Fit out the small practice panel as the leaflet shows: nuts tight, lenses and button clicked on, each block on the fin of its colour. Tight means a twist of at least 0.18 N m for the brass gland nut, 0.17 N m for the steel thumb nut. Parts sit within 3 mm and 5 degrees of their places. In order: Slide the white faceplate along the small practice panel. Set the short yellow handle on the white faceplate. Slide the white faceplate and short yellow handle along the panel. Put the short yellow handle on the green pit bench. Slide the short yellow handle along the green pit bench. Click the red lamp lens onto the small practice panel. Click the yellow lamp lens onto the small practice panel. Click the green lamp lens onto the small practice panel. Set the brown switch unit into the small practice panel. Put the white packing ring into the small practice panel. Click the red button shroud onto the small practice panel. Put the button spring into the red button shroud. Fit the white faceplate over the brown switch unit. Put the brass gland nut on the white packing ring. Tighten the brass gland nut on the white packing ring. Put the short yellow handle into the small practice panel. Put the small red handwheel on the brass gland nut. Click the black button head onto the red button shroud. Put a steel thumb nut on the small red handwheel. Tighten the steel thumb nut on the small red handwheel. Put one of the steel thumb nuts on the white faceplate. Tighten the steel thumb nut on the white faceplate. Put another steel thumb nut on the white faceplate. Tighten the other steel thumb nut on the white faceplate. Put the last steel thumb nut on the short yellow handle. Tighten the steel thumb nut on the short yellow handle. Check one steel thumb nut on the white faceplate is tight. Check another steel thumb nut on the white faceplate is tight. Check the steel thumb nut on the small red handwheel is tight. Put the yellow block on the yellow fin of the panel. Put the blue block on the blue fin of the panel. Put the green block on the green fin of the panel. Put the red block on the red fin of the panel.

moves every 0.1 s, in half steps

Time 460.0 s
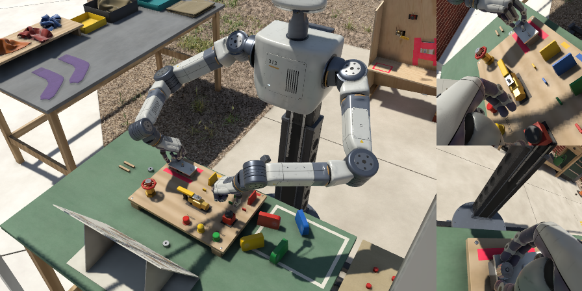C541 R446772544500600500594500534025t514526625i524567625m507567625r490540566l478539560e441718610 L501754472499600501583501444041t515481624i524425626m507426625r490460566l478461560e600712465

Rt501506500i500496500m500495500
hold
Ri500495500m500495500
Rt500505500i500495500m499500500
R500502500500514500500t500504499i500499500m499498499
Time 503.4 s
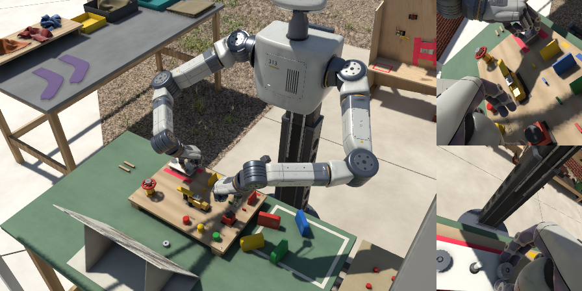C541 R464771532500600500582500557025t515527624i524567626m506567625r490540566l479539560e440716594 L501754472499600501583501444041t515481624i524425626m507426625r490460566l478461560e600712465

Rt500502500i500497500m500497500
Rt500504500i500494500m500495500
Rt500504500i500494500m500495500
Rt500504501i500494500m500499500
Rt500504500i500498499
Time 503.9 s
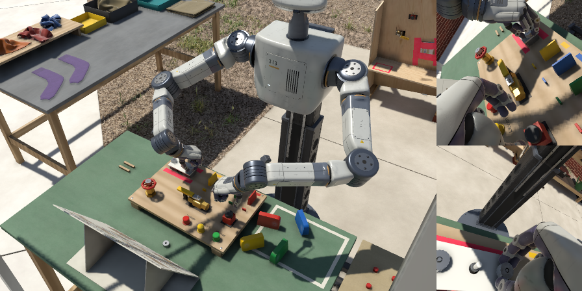C541 R464771532500600500582500557017t515531625i524561626m506564626r490540566l479539560e440716593 L501754472499600501583501444041t515481624i524425626m507426625r490460566l478461560e600712465

Rt500505500
Rt500505498i499495498m500495498
Rt501509497i499492498m500492497r500500498l500500498
Rt502514495i498489497m499490496r500500497
R500500500500530500500r500500497l501500497
R500502500500572500500r500500497
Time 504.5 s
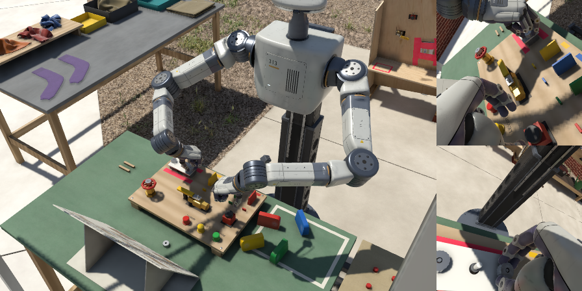C541 R464772532500600500585500552013t515533624i524560625m506562625r490540563l479539557e440716595 L501754472499600501583501444041t515481624i524425626m507426625r490460566l478461560e600712465

R500502500500602500500t501514495m500492497r500500497l501501498
R498500501498610501500r500500497l500500498e490488596
R498502501498612501500
R500502500497614500500r500500497l500500498
R500502500497612500500
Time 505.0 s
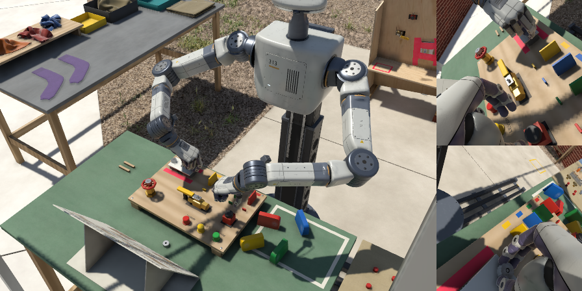C541 R465772532500600501593501464013t514532624i524559625m506562625r490540560l479540554e439713617 L501754472499600501583501444041t515481624i524425626m507426625r490460566l478461560e600712465

R498502501497610500500r500501498l500501498
R497502500500602500500
R500502500500596500500
R500502500498592501500t503514496r499501499l500501498e518508544
R501502502498592501500e533548537
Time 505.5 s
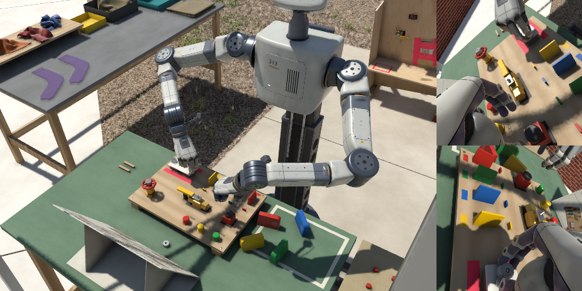C541 R465772532500600500534500406013t514532624i524559625m506562625r490541557l478541552e441709633 L501754472499600501583501444041t515481624i524425626m507426625r490460566l478461560e600712465

R500502500500594500500e548582527
R500502500500598500500r500501499
R500502500500606500500
R500502500501612502500
R500502500501614502500
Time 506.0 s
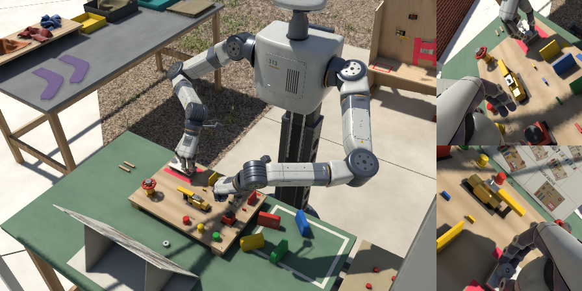C541 R465772532500600499451500413013t514533624i524559625m506562625r490542556l478542551e453730633 L501754472499600501583501444041t515481624i524425626m507426625r490460566l478461560e600712465

R500502500501584502500
R501502502501542502500
Rr500501499
Rt503510497i499494498m500495498
Rt503511497i498493498
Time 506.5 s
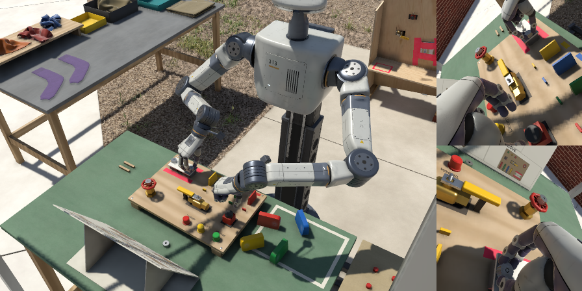C541 R465772532499600499422499438013t514532624i524559625m506562625r490543556l478542551e460741626 L501754472499600501583501444041t515481624i524425626m507426625r490460566l478461560e600712465

Rt502508498i499495499m500496499
R500500500t500502500i499499500m500499500
Rt500499500i500501500m500501500
R500500500t500497500i500503500m500503500
R498500501500486500500t500496499i500504499m500504499
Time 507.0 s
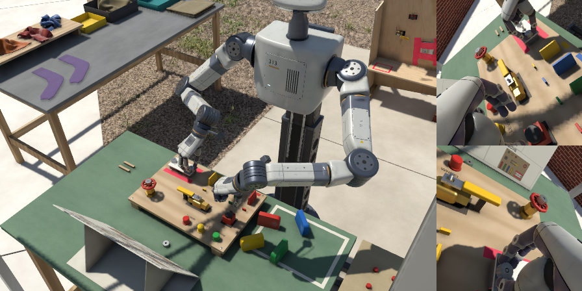C541 R465771532499600500422499437017t514530624i524561626m506564626r490543556l478542551e460741626 L501754472499600501583501444041t515481624i524425626m507426625r490460566l478461560e600712465

R498500501500448500500
R498500501502412499500t500498500i500504500r500499501l500500501
R498498501502392499500r500499502l501498502
R498498501499390498500r500498506l501498505
R500498500499394498500i500502500e448404517
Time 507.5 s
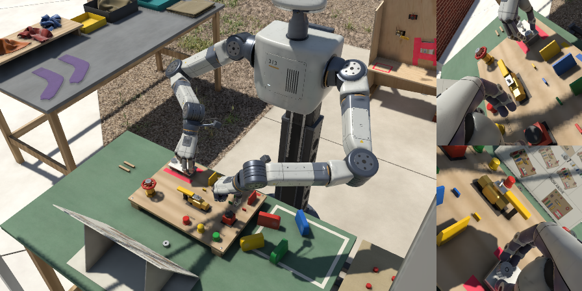C541 R465771533499600501479501402024t514527624i524566625m506567625r490541558l479540553e449723636 L501754472499600501583501444041t515481624i524425626m507426625r490460566l478461560e600712465

R499498498499400498500r500500503e448408492
R496498498499406498500r500500502l500500502e456426475
R494498499498410497500i499500500r500500502
R497500500500410497500i500499500l500500502
R500500497500402497500r500500502l500500502
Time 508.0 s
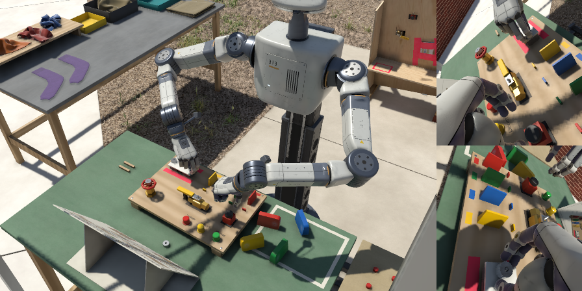C541 R464771532499600500556501417025t514527624i524567625m506567625r490541563l479539557e440710630 L501754472499600501583501444041t515481624i524425626m507426625r490460566l478461560e600712465

R500500497499392498500r500500502
R500498497499386498500r500500502l500500502e495526411
R500498497502386499500
R500498497503386500500
R502502499503386500500
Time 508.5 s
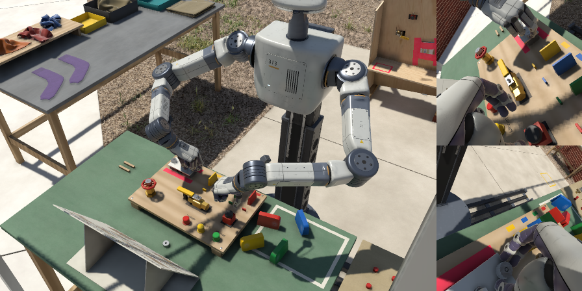C541 R464771532500600499600500497024t514527624i524566625m506567625r490541566l478539560e439716609 L501754472499600501583501444041t515481624i524425626m507426625r490460566l478461560e600712465

R502504499501388502500
R500504497501404502500e509498416
R499502498503442500500
hold
hold
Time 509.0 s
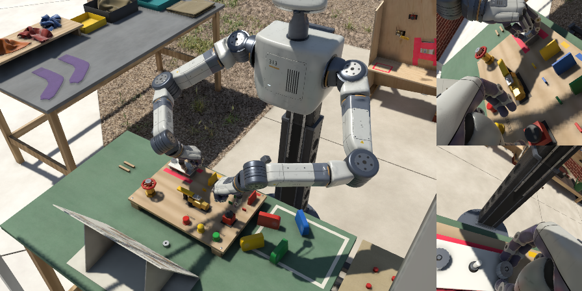C541 R464772531501600500582499557024t514527624i524566625m506567625r490541566l478539560e441716593 L501755472499600501583501444041t515481624i524425626m507426625r490460566l478461560e600712465

Rt501499500
Rt501502500i500497500m500498500
Rt501504500i500495500m500496500
R500502500500502500500
R500502500498534501500t500503501i500495500m500496501
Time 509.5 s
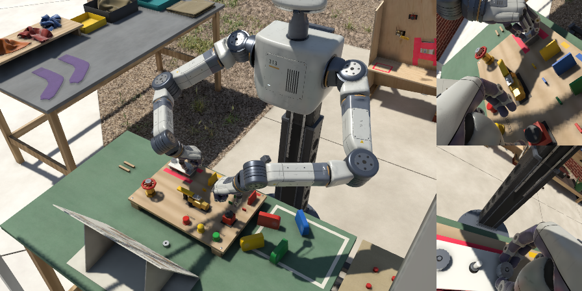C541 R464772531500600501582499557018t515530624i524563626m506564625r490541566l478539560e441716593 L501754472499600501583501444041t515481624i524425626m507426625r490460566l478461560e600712465

R498502501498576501500t500503501i499494500m500496501
R500502503498604501500t500504500i499500500m500495500
R500504503498614501500t501504499i499497499m500498499
R498504501499614498500t503510497i499495498m500496498r500500498l501500498e494482605
R497504502499614498500t504516494i499492497m500494496r500500497
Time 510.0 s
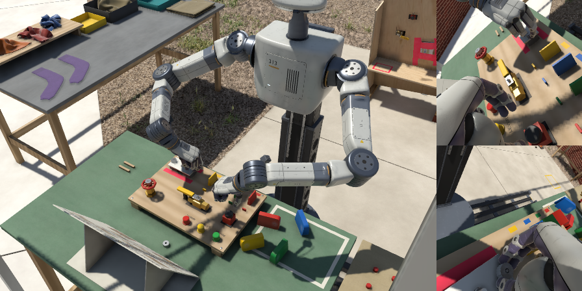C541 R465771532499600500598501481015t513531625i524561626m506562626r490541565l478539559e439716613 L501754472499600501583501444041t515481624i524425626m507426625r490460566l478461560e600712465

R498504501499614498500m500493496l501500497
R500504503498614501500r500500497
R500502503498606501500r500500497l501500498
R501502502497598500500i498492498l501500498e511486557
R503502500497594500500t503513496r500500497l500500498e522520546
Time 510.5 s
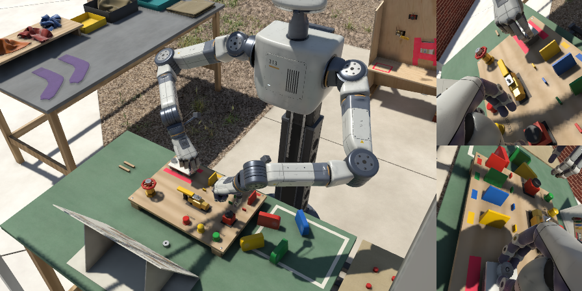C541 R465772532499600501545501411013t514533624i525561625m507562625r490541561l479539555e440709632 L501754472499600501583501444041t515481624i524425626m507426625r490460566l478461560e600712465

R503502500497594500500e541560537
R503502500499598498500t504514496r500501497l500500498e555590523
R501502502500604500500
R500502500498610501500
R500502500498614501500i497491497m499492497r499501498l500501499
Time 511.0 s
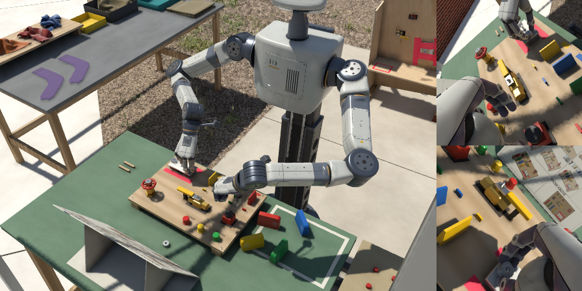C541 R466772533500600500464500407013t513534623i526561626m506563625r490541557l479539553e452728635 L501754472499600501583501444041t515481624i524425626m507426625r490460566l478461560e600712465

R499500498498610501500
R496500501501574502500t508512496m500491497l500501499
Rt505512496i497495498m500487495r500501499l500501499
Rt501507498i499497499m500491497
Rt498509497i499495498l500501499
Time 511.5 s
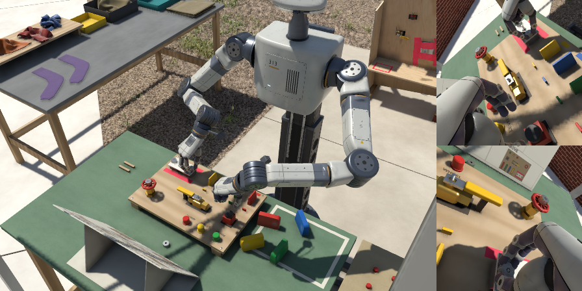C541 R466772532500600500422499437012t519534624i524559625m505562625r490542556l478541551e462743626 L501755472499600501583501444041t515481624i524425626m507426625r490460566l478461560e600712465

Rt497511497i499494498m500492497r500501500
Rt499505498i499497499m500496498
R497500502t501500500i499500500m500499500r500499500l500499500
Rt500498500i500502500m500502500r500499500
Rt500496500i500504500m500504500
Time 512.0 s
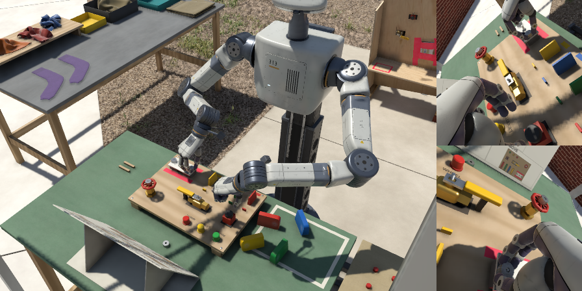C541 R466772532499600500422500437014t520533624i524561625m505563626r490542556l478541551e462743626 L501754472499600501583501444041t515481624i524425626m507426625r490460566l478461560e600712465

R498500501500478500500
R497500500500436500500m500502500
R498500501500402500500i499501500
R498498504500390500500
R500498503499390498500
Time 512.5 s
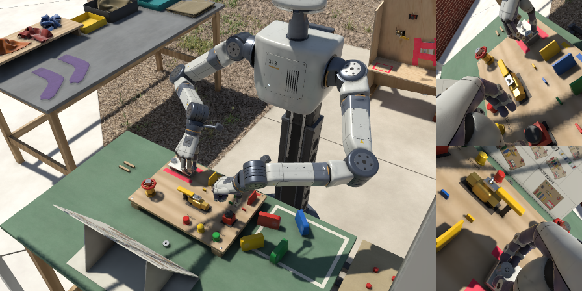C541 R465772533499600501467500406021t519530624i524564625m505567625r490542556l478541551e452728635 L501754472499600501583501444041t515481624i524425626m507426625r490460566l478461560e600712465

R500498497499394498500e440398508
R500498497499400498500e445406484
R496498498499408498500e457430470
R494498499500412497500t498499500i500502500r500500503l501499502
R497498500500406497500t497498501m501500500r500499503l501499505
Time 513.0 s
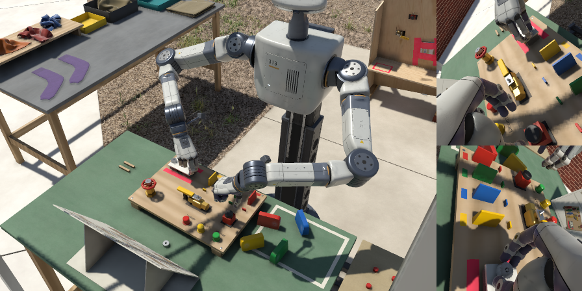C541 R464772532498600501547501412021t519530624i524565625m505566625r490542556l478541551e441710632 L501754472499600501583501444041t515481624i524425626m507426625r490460566l478461560e600712465

R500498497500398497500r500498507l501499504
R500500497500390497500r500499505
R500500497500386497500t499499500r500500504l500500502
R500498497502388499500t499499500r500500503
R500498497500388500500l500500502e501512396
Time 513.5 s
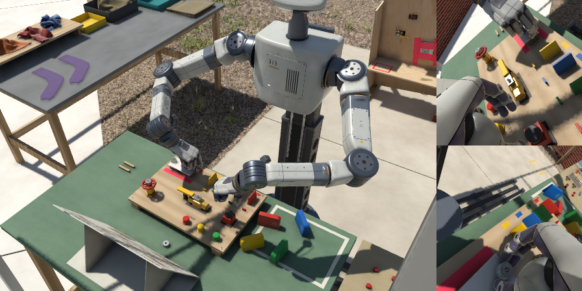C541 R464771532500600500599500484024t516527624i524567625m506566625r490541564l478540556e440717613 L501754472499600501583501444041t515481624i524425626m507426625r490460566l478461560e600712465

R502500499501388502500r500500502
R500502497501388502500l501500502
R500504497503414500500
R499502498503454500500
Rl500500501
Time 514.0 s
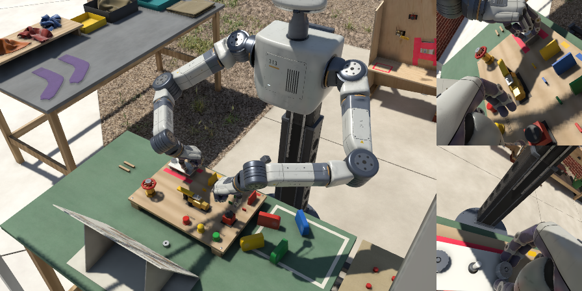C541 R465772531500600500583500556024t516527624i524567625m506566625r490541566l479540559e441718594 L501755472499600501583501444041t515481624i524425626m507426625r490460566l478461560e600712465

hold
Rt499499500
Rt500505500i500496500m500495500
Rt500505500
Rt500505500i500495500m500495500
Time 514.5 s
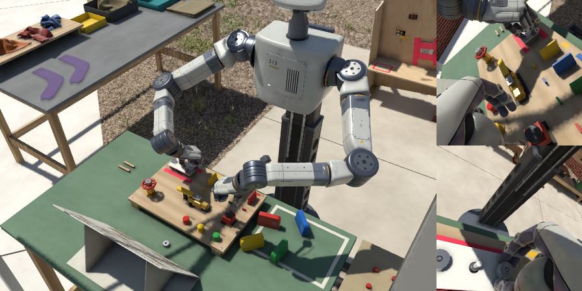C541 R464771531500600500582500557019t515530625i524564625m506563625r490540566l479539559e441718594 L501754472499600501583501444041t515481624i524425626m507426625r490460566l478461560e600712465

Rt500505500i501500500m500499500
R500502500t500501500i500499500
Rt501507498i499497499m500496498l500500499
Rt501513496i499493498m500493497r500500497l500500497
Rt501516495i499492498m500492497l501500497
R500502500500510500500r500500497
R500502500500546500500i498492498m499492497r500500497l501501498
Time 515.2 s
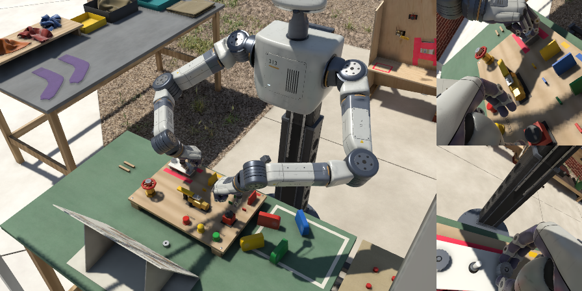C541 R465772531500600500583500555014t515533624i524562625m507562625r490540563l479539556e441718594 L501754472499600501583501444041t515481624i524425626m507426625r490460566l478461560e600712465

R500504503500584500500t502515495l500500498e489498568
R500504503500608500500r500500497l500500498
R500504503499614498500i499493498r500500497l500500498
R500504503497614500500
R500504503498614501500r500501497l500501498
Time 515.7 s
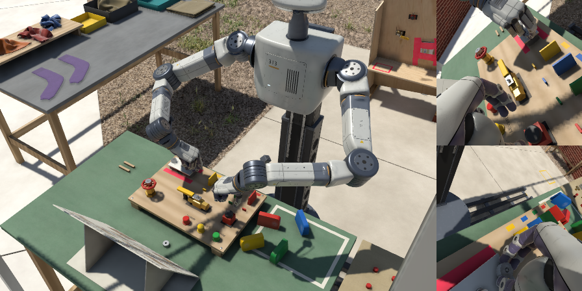C541 R464772532500600500597500475014t514532624i524561625m506561625r490540559l479540553e440716614 L501754472499600501583501444041t515481624i524425626m507426625r490460566l478461560e600712465

R500504503498614501500
R500504503499612498500
R500502503497606500500t504515495r499501499l500501499
R501502502497598500500e514492555
R503502500497594500500e530534543
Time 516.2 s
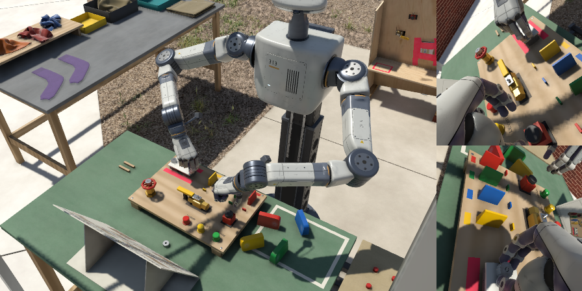C541 R465772532499600500540501408014t515533624i524562625m506561625r490542556l478542551e441711633 L501754472499600501583501444041t515481624i524425626m507426625r490460566l478461560e600712465

R503502500499596498500e551578531
R503504500500600500500e562600516
R501504502500608500500
R501502502500612503500
R500502500500614503500
